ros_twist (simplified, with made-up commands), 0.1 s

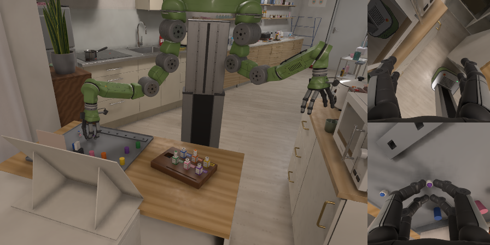R 388 -584 33, 11 -9 -99, 67 74 0, 13, tips 19 -12 147, 18 16 147, -18 10 147, -18 -7 147. L 391 509 254, 15 15 -98, 46 -89 -6, 126, tips 18 74 147, 18 -74 147, -18 -74 147, -18 74 147. Base. Camera 1491 -75 672, -90 -3 -43, -5 100 4

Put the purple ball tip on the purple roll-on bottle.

right_twist: {linear: {x: 0.005, y: -0.001, z: 0.077}, angular: {x: 0.00, y: 0.00, z: 0.00}}
right_gripper: {position: 0.011}
right_thumb: {thumb_x: 0.000, thumb_y: 0.000, thumb_z: 0.000}
right_index: {index_x: 0.000, index_y: 0.000, index_z: 0.000}
right_middle: {middle_x: 0.000, middle_y: 0.000, middle_z: 0.000}
right_ring: {ring_x: 0.000, ring_y: -0.015, ring_z: -0.002}
left_twist: {linear: {x: 0.000, y: 0.000, z: 0.000}, angular: {x: 0.00, y: 0.00, z: 0.00}}
left_gripper: {position: 0.126}
left_thumb: {thumb_x: 0.000, thumb_y: 0.000, thumb_z: 0.000}
left_index: {index_x: 0.000, index_y: 0.000, index_z: 0.000}
left_middle: {middle_x: 0.000, middle_y: 0.000, middle_z: 0.000}
left_ring: {ring_x: 0.000, ring_y: 0.000, ring_z: 0.000}
cmd_vel: {linear: {x: 0.000, y: 0.000}, angular: {z: 0.00}}
